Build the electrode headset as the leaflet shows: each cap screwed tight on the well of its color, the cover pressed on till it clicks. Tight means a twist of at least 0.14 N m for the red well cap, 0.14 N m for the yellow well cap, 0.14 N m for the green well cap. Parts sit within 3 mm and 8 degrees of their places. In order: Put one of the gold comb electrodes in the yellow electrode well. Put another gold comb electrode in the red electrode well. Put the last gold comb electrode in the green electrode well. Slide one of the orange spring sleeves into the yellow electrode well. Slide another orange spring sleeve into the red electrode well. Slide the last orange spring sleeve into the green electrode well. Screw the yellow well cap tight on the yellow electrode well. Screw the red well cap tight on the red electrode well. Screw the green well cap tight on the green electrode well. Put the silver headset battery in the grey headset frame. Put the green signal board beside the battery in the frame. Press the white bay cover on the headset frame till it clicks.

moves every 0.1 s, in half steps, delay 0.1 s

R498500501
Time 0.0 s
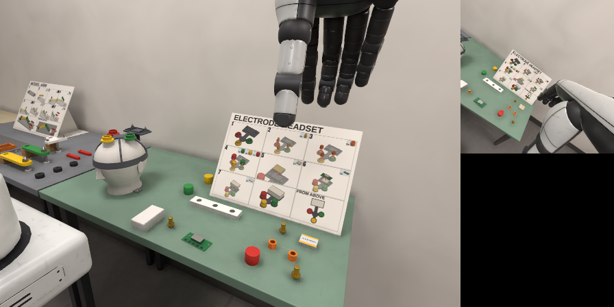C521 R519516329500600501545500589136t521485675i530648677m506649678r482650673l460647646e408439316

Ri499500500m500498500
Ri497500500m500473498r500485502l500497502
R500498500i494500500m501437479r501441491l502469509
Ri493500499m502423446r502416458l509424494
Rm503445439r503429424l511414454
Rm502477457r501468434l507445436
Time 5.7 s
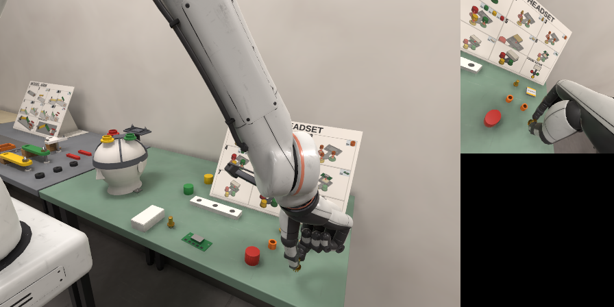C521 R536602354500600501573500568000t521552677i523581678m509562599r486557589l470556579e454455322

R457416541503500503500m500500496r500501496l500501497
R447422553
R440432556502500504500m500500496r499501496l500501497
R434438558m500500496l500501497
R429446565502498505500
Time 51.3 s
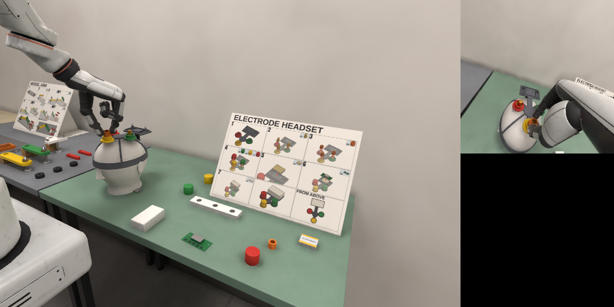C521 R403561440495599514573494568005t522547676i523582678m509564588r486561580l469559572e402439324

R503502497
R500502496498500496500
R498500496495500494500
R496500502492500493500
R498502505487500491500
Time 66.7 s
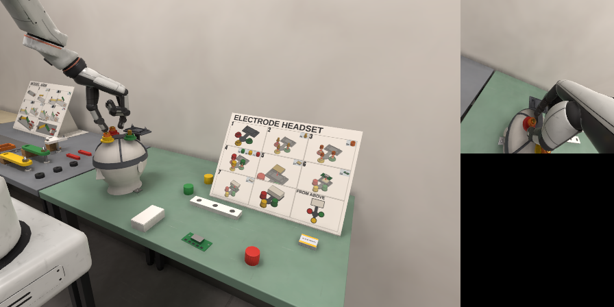C521 R400561457503600504573495568016t521541677i522593678m509563603r486557593l470556584e397443344

R501456497500480500500m500500502r500500501
R502462499500472500500
R504468498500468500500m500500501
R502474499500472500500
R501478497501480502500
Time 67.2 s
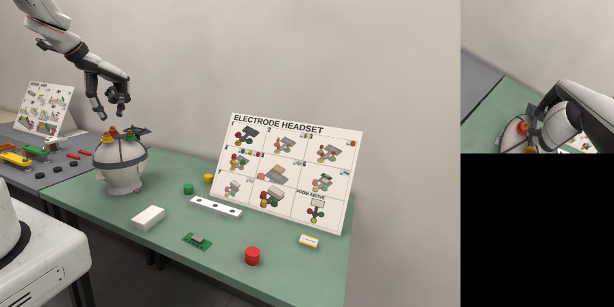C521 R400551457503600503556496583017t521539676i521594678m509562605r486557594l470555584e400441335

R501484497501488502500
hold
hold
hold
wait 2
B500496500
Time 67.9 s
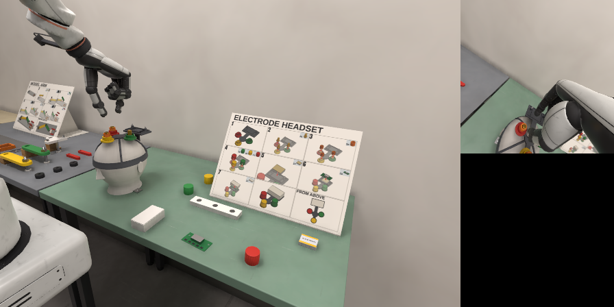C521 R400548457502600504550496587017t521539676i521594678m509562605r486557594l470555584e401440331

B501490500
B502483500
B502476500
B503469500
B504462499
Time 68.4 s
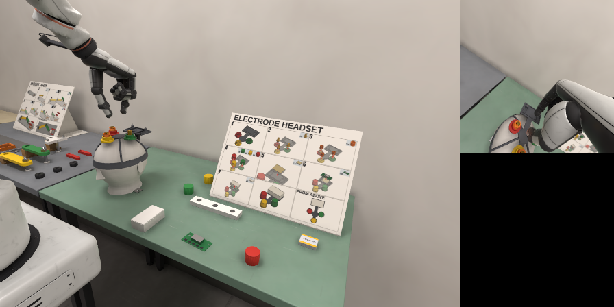C521 R406548454502600504550496587017t521539676i521594678m509562605r486557594l470555584e407440329

B504456499
B504450499
B505446500
B506441500
B506438499
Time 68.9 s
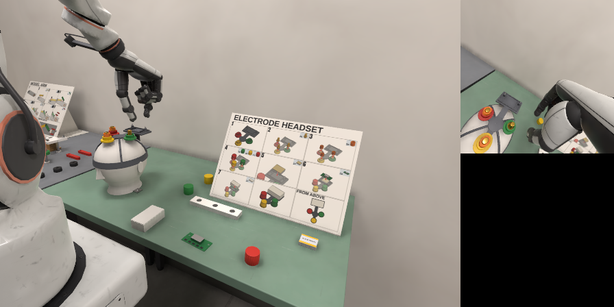C521 R430548445502600504550496586017t521539676i521594678m509562605r486557594l470555584e431440319

B506435499
B506433499
B506431499
B506430499
B507429499
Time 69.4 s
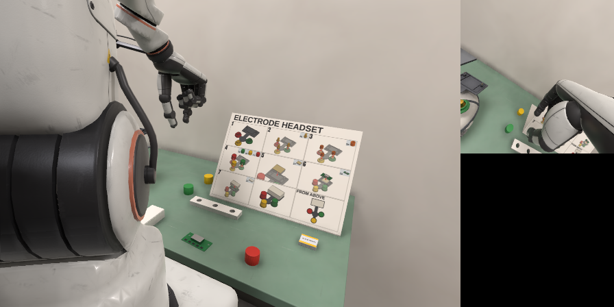C521 R465548431502600504550496586017t521539676i521594678m509562605r486557594l470555584e464440305

B507430499
B506432500
B506434500
B506435499
B506438499
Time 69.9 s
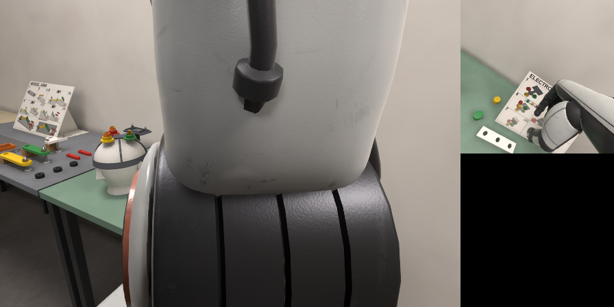C521 R500548416502600504551496586017t521539676i521594678m509562605r486557594l470555584e500440291

B505444499
B505448500
B504454500
B504459499
B503464499
